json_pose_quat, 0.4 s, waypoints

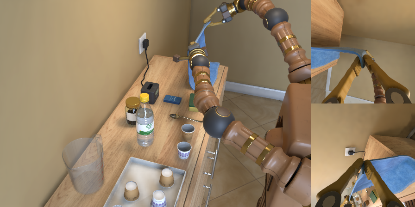R 510 -668 217, 82 26 -52, -54 0 -84, 2. L 509 -364 223, 30 -94 -14, 41 0 91, 2. Camera 297 794 789, 25 -76 -60, -95 -32 0
{"right": {"position": [0.510, -0.668, 0.217], "rotation": [0.419, -0.658, 0.570, -0.257], "gripper": 0.002}, "left": {"position": [0.509, -0.364, 0.223], "rotation": [0.656, 0.707, 0.264, -0.030], "gripper": 0.002}}

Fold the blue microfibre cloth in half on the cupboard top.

{"right": {"position": [0.517, -0.670, 0.187], "rotation": [0.438, -0.650, 0.556, -0.278], "gripper": 0.004}, "left": {"position": [0.515, -0.363, 0.191], "rotation": [0.657, 0.712, 0.247, 0.000], "gripper": 0.001}}
